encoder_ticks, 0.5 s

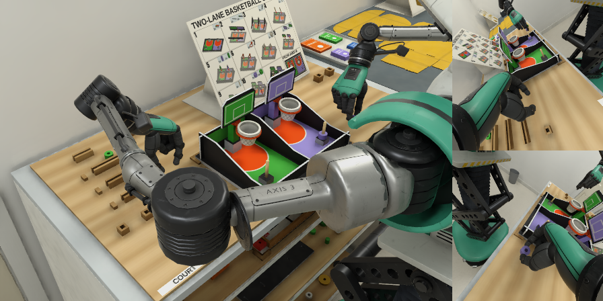R joints 62 75 -65 114 116 -75 -62, 349 -224 58, -17 -2 -98, -11 99 0, 9, tips 15 30 124, 15 63 125, 6 45 64, -10 42 57, -22 41 52. L joints 92 67 -84 83 125 -87 -71, 470 314 130, -14 0 -99, -3 100 0, 14, tips 15 -27 124, 15 -68 125, 7 -44 74, -10 -41 66, -21 -39 59. Torso joints 256. Base. Camera -109 700 707, 57 -54 -62, -69 -72 0
2751,2907,1309,3347,3372,1191,1343,9,15,30,124,15,63,125,6,45,64,-10,42,57,-22,41,52,3090,2811,1090,2987,3474,1064,1242,14,15,-27,124,15,-68,125,7,-44,74,-10,-41,66,-21,-39,59,256,0,0,2048

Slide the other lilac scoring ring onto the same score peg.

2788,2854,1328,3337,3381,1117,1349,0,16,36,122,16,57,123,6,45,64,-10,41,58,-21,42,52,3090,2811,1090,2987,3474,1064,1242,13,15,-27,124,15,-67,125,6,-43,73,-10,-41,66,-21,-39,59,256,0,0,2048
